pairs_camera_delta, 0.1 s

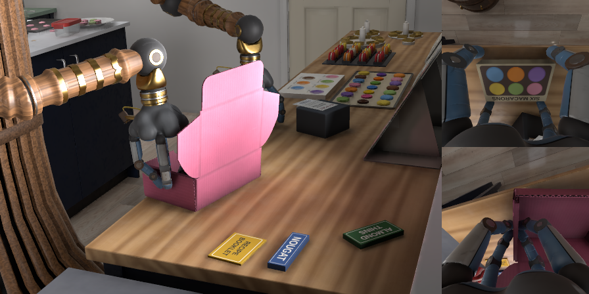R -121 75 1436, 13 95 27, 99 -15 7, 12, tips 0 -16 179, 16 2 179, 2 16 179, -15 -1 177. L 95 -75 1917, 5 94 34, -38 -30 88, 171, tips 0 95 179, 95 0 179, 0 -95 179, -95 0 179. Base. Camera 1411, -5 -94 -34

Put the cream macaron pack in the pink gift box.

R: position x=+2 y=-1 z=+0 rotation rx=+0.0 ry=+0.1 rz=+0.0 grip=-12 thumb thumb_x=+0 thumb_y=+12 thumb_z=-7 index index_x=-17 index_y=-6 index_z=-11 middle middle_x=-3 middle_y=-18 middle_z=-11 ring ring_x=+13 ring_y=+5 ring_z=-8 | L: position x=+0 y=+0 z=+0 grip=-6 thumb thumb_x=+0 thumb_y=-5 thumb_z=+0 index index_x=-4 index_y=+0 index_z=+0 middle middle_x=+0 middle_y=+3 middle_z=+0 ring ring_x=+3 ring_y=+0 ring_z=+0 | base forward=+0 left=+0 turn_left=+0.0
